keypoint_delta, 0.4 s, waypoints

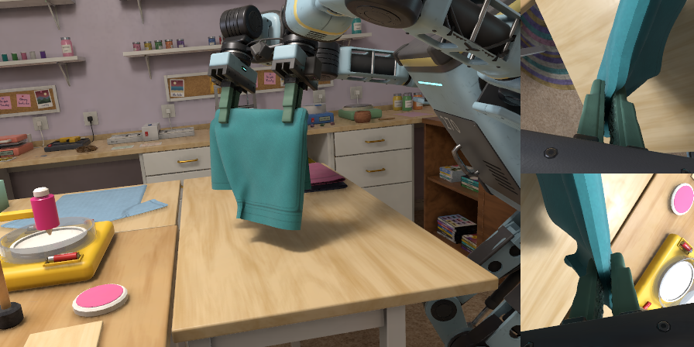R -77 90 892, -22 91 -36, -47 -42 -78, 9. L 49 90 812, -22 91 -36, 46 42 78, 7. Base. Camera 1099, -2 23 97, 100 9 0

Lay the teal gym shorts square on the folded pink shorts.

R500500500497498497502501504 L500500500498498497502502504 B497475516
